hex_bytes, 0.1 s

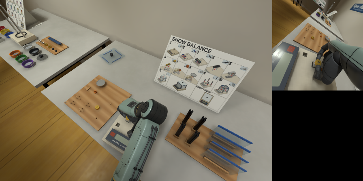R -56 611 291, -3 100 3, -67 -4 74, 7, tips 18 38 129, 28 74 131, 8 53 87, -13 50 78. Base. Camera 661, -2 79 61, 100 3 0

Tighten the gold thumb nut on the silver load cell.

800800800800800800FFF800800800800800800800800800800800800800800800
